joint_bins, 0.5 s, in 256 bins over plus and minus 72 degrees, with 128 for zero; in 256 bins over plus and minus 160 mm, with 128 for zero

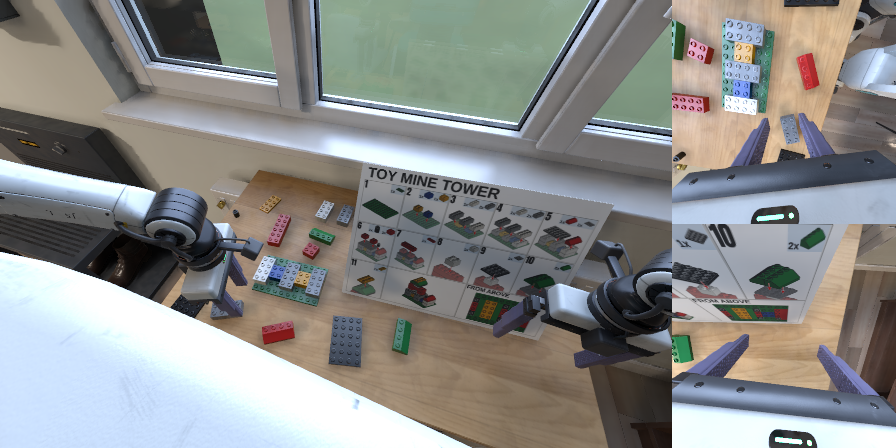R joints 66 60 -86 112 -107 80 -126, 398 -271 67, 0 0 -100, 0 -100 0, 128. L joints 92 78 -125 137 -116 67 -2, 269 301 62, 0 -1 -100, -91 -41 0, 54. Torso joints 394. Base. Head 22 52. Camera 140 28 591, 57 23 -79, 38 -93 0

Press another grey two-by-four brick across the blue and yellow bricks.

128 128 128 128 128 128 128 255 119 143 130 129 122 125 124 109 128 128 128 128 128 128
